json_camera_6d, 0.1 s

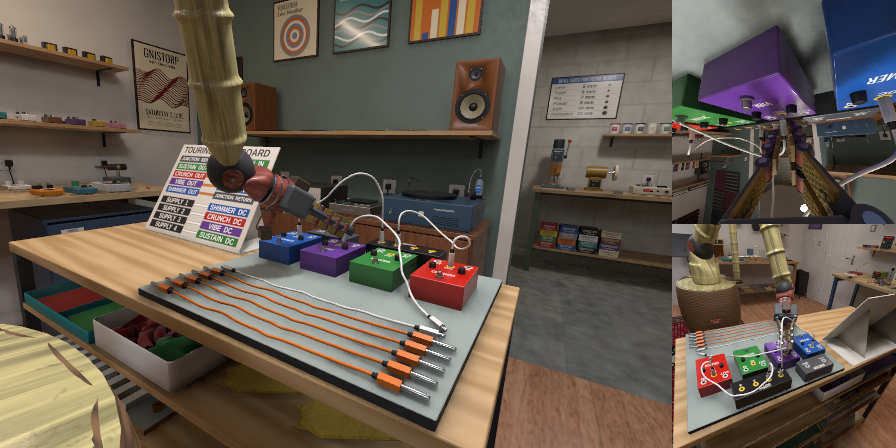R 18 9 756, 73 38 56, -53 -19 82, 9. Camera 253, 4 -98 -20
{"arm": {"position": [0.018, 0.009, 0.756], "rotation": [-0.421, 0.905, -0.060, -0.532, -0.193, 0.824], "gripper": 0.009}}

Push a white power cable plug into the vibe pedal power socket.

{"arm": {"position": [0.010, 0.013, 0.751], "rotation": [-0.429, 0.901, -0.069, -0.533, -0.191, 0.824], "gripper": 0.000}}
